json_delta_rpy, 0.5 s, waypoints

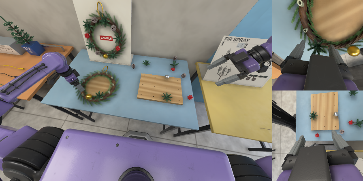R 458 -330 235, -7 57 -82, 99 11 0, 94. L 411 440 64, 0 0 -100, -64 -76 0, 84. Base. Camera 117 9 573, 51 7 -86, 13 -99 0

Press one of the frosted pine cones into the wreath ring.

{"right": {"position": {"x": 0.0, "y": -0.1, "z": 0.0}}, "left": {"position": {"x": 5.6, "y": -8.3, "z": 75.9}, "rotation": {"roll": -0.1, "pitch": 0.4, "yaw": 2.6}}}
